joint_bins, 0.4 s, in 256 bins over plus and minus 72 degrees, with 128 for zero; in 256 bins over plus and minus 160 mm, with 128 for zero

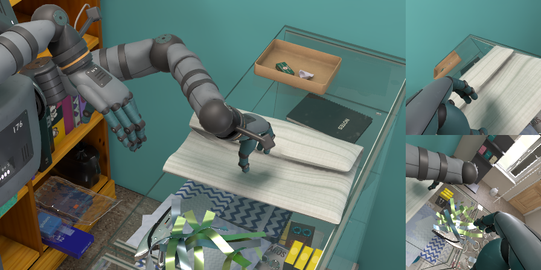R joints 151 10 -91 97 -66 90 -92, 318 61 1224, 0 0 -100, 100 0 0, 96, tips 15 -12 123, 21 106 124, 4 106 125, -13 107 122, -28 104 102. L joints 108 35 -99 81 64 -116 115, 520 283 1068, 4 13 -99, -17 -98 -14, 52, tips 15 -14 125, 24 -81 125, 6 -82 125, -10 -41 66, -21 -39 60. Torso joints 720. Camera 862 -734 2009, -32 70 -64, 89 45 4

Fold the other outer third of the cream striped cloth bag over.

128 128 128 128 128 128 128 255 128 128 128 128 128 128 128 128 128 128 128 128 128 128 128 131 108 112 104 151 128 146 127 128 127 128 128 129 128 128 129 128 128 128 128 128 128 127 128
